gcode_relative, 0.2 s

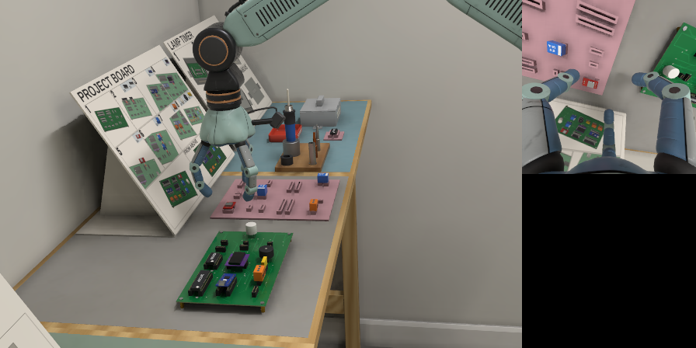R 581 -38 915, 0 1 -100, 33 94 1, 81, tips 0 -55 147, 39 23 146, -39 23 146. Camera 397 1049 1354, 11 -93 -36, -99 -9 -8

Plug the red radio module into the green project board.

G91 G1 X9.7 Y-23.9 Z-11.7 A-0.3 B-0.2 C9.2 S62.1
M100 (thumb) 0.0 5.7 -0.5
M100 (index) -6.7 -3.7 -8.2
M100 (middle) 6.7 -3.7 -8.2
